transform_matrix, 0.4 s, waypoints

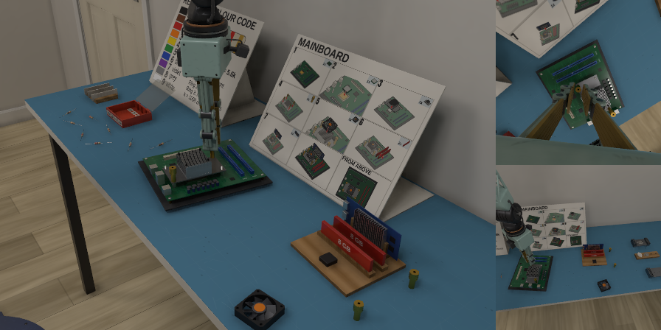R 636 -254 91, 0 -1 -100, -72 -69 1, 22. Camera 75 -1125 632, 52 68 -51, 79 -61 0
matrix: 0.690 -0.724 0.003 0.636 -0.724 -0.690 -0.011 -0.254 0.009 0.005 -1.000 0.091; gripper: 0.022

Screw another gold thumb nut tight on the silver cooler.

matrix: 0.973 -0.229 0.008 0.636 -0.229 -0.973 -0.006 -0.255 0.009 0.004 -1.000 0.091
